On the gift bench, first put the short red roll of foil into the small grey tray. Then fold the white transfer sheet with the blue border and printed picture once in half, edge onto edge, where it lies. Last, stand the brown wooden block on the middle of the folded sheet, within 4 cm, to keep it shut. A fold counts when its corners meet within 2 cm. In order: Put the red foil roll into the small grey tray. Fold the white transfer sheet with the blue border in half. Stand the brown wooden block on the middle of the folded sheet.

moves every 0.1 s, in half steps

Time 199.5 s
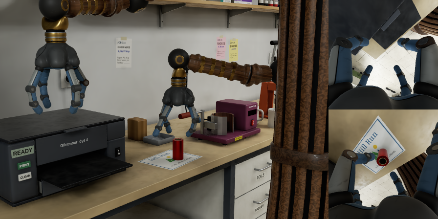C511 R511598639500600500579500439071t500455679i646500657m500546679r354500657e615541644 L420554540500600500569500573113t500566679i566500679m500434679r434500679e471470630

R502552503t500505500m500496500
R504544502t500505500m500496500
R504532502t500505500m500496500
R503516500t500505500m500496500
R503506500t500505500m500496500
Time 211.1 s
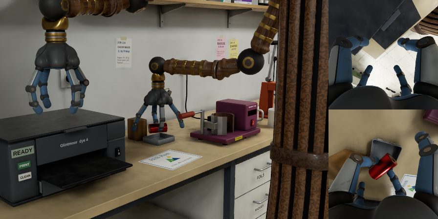C511 R490609705500600500528500404038t500469678i615500677m500528678r384500677e587531664 L420554540500600500569500573113t500566679i566500679m500434679r434500679e471470630

R504522499
R503532498
R503536498
R504532499t500510495m500488495
R504522499
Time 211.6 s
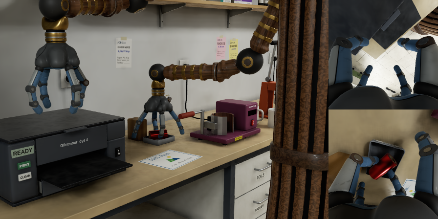C511 R490618704500600500528500404039t500469678i615500677m500528678r384500677e586531664 L420554540500600500569500573113t500566679i566500679m500434679r434500679e471470630

R504512499t500505498m500494498
Rt500500501m500499500
Rt500498500m500500499
Rt500498500m500501499
Rt500498499m500502499
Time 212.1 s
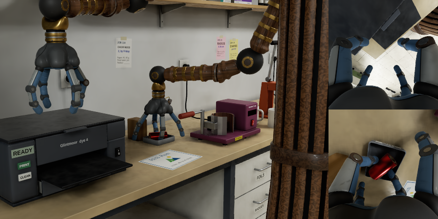C511 R490619704500600500528500404042t500468679i615500677m500529678r384500677e586531664 L420554540500600500569500573113t500566679i566500679m500434679r434500679e471470630

Rt500497500m500503500
Rt500498500
Ri507500497m500503500r493500497
Ri519500490m500503500r483500491
Ri520500488r483500490
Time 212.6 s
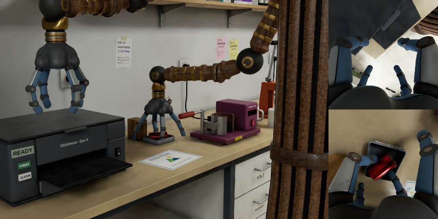C511 R490619704500600500528500404048t500465678i624500673m500533678r377500674e586531664 L420554540500600500569500573113t500566679i566500679m500434679r434500679e471470630

Ri516500489r484500489
Ri513500490r485500489
hold
R503490500t500498500i506500495m500502500r494500495 L507498510
R503472500r498500498 L510498525
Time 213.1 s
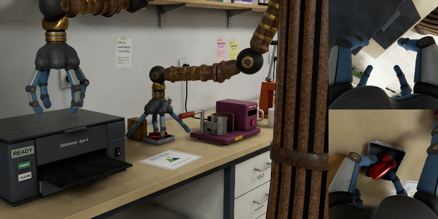C511 R490619704500600500528500404050t500465678i644500659m500535678r356500659e586531664 L420554541500600500569500573113t500566679i566500679m500434679r434500679e472470630

R503448500t500494500i502500498m500506500r498500498 L515498548500502500500
R503424500t500489500m500511500 L522500573500504500500
R502406499 L529502590500506500500e566488559
R502396496 L530502598500506500500e573482561
R505394489499502498500 L530502601500506500500e576482559
